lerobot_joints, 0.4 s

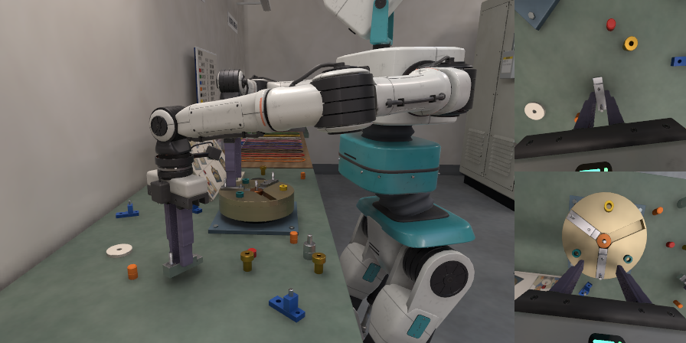R joints 87 23 -82 97 -92 97 -92, 446 -63 938, -1 0 -100, 25 97 0, 78. L joints 89 33 -98 69 -88 82 -105, 574 240 865, 0 0 -100, -64 77 0, 22. Torso joints 351. Base. Camera 509 881 1192, -13 -96 -24, -99 14 -1
{"right_j1.pos": 86.9, "right_j2.pos": 22.8, "right_j3.pos": -82.3, "right_j4.pos": 96.7, "right_j5.pos": -91.9, "right_j6.pos": 96.9, "right_j7.pos": -91.8, "right_grip.pos": 61, "left_j1.pos": 88.6, "left_j2.pos": 33.3, "left_j3.pos": -97.6, "left_j4.pos": 68.8, "left_j5.pos": -88.2, "left_j6.pos": 81.7, "left_j7.pos": -104.5, "left_grip.pos": 17, "t1.pos": 351.1, "forward.pos": 0.0, "left.pos": 0.0, "turn_left.pos": 0.0}

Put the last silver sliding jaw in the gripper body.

{"right_j1.pos": 88.1, "right_j2.pos": 37.4, "right_j3.pos": -79.1, "right_j4.pos": 108.7, "right_j5.pos": -88.1, "right_j6.pos": 99.8, "right_j7.pos": -82.4, "right_grip.pos": 61, "left_j1.pos": 93.3, "left_j2.pos": 34.5, "left_j3.pos": -96.3, "left_j4.pos": 85.6, "left_j5.pos": -87.4, "left_j6.pos": 85.7, "left_j7.pos": -71.3, "left_grip.pos": 0, "t1.pos": 351.2, "forward.pos": 0.0, "left.pos": 0.0, "turn_left.pos": 0.0}
